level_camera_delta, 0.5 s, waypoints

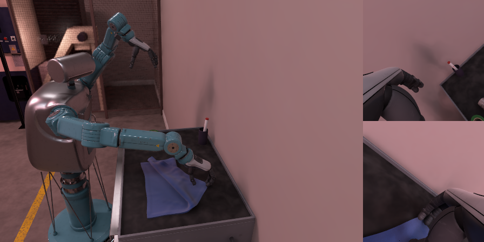R 85 645 755, 4 100 1, 100 -4 -1, 37, tips 14 20 124, 21 72 125, 4 73 125. L -185 277 1179, 0 100 0, -98 0 -18, 96, tips 15 12 123, 21 -106 124, 4 -106 125. Camera 662, 0 44 90, 100 -1 0

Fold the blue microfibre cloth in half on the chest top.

R493504499500500500486t501507500i500491500m500492500 L500500500
